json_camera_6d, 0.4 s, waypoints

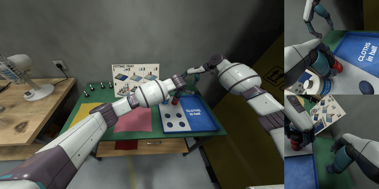R 402 -104 827, -1 70 72, -82 -42 40, 61, tips 21 17 153, 30 99 155, 6 99 155. L 282 22 777, 0 70 71, -50 62 -60, 42, tips 22 -24 153, 34 -87 155, 9 -86 155. Base. Head -3 46. Camera 680, 0 -70 -72
{"right": {"position": [0.402, -0.104, 0.827], "rotation": [-0.575, 0.583, -0.574, -0.818, -0.415, 0.398], "gripper": 0.061, "thumb": [0.021, 0.017, 0.153], "index": [0.030, 0.099, 0.155], "middle": [0.006, 0.099, 0.155]}, "left": {"position": [0.282, 0.022, 0.777], "rotation": [0.865, 0.355, -0.354, -0.502, 0.619, -0.604], "gripper": 0.042, "thumb": [0.022, -0.024, 0.153], "index": [0.034, -0.087, 0.155], "middle": [0.009, -0.086, 0.155]}, "base": [0.000, 0.000, 0.000], "head": [-0.048, 0.800]}

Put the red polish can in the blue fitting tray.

{"right": {"position": [0.402, -0.104, 0.827], "rotation": [-0.586, 0.576, -0.570, -0.810, -0.420, 0.409], "gripper": 0.061, "thumb": [0.022, 0.018, 0.153], "index": [0.030, 0.099, 0.155], "middle": [0.006, 0.098, 0.155]}, "left": {"position": [0.282, 0.028, 0.783], "rotation": [0.866, 0.356, -0.351, -0.500, 0.619, -0.606], "gripper": 0.027, "thumb": [0.022, -0.037, 0.151], "index": [0.033, -0.080, 0.154], "middle": [0.009, -0.080, 0.153]}, "base": [0.000, 0.000, 0.000], "head": [-0.061, 0.795]}
